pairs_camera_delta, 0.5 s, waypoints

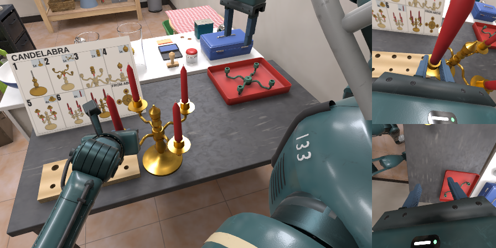R 143 -245 634, 3 70 71, -60 -55 58, 65. L -166 26 584, -9 -17 98, 99 -10 7, 27. Base. Camera 635, -3 -70 -71

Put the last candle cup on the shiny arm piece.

R: position x=+0 y=+0 z=+0 | L: position x=+0 y=+1 z=+2 rotation rx=+0.4 ry=+0.0 rz=+0.1 grip=-27
